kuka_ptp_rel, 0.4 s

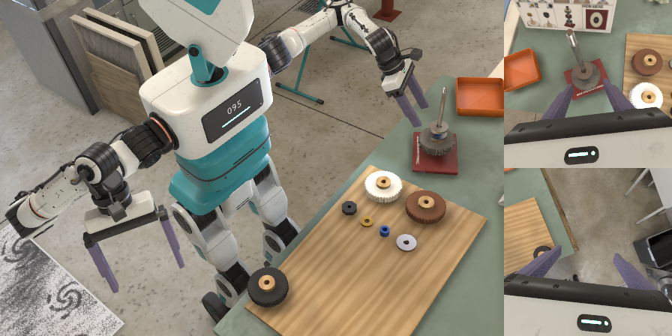R joints 146 81 -103 112 98 -115 54, 367 -443 340, 31 -14 -94, -42 -91 0, 128. L joints 126 96 -115 128 71 -82 53, 423 449 165, 47 17 -87, 34 -94 1, 74. Torso joints 381. Camera 982 -548 1166, -57 39 -72, 68 72 -15

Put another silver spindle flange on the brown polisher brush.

R: PTP_REL {A1 0.04, A2 0.01, A3 0.03, A4 0.05, A5 0.03, A6 -0.04, A7 0.04}
L: PTP_REL {A1 -2.93, A2 -3.01, A3 -1.66, A4 -6.77, A5 -0.91, A6 5.79, A7 -2.33}
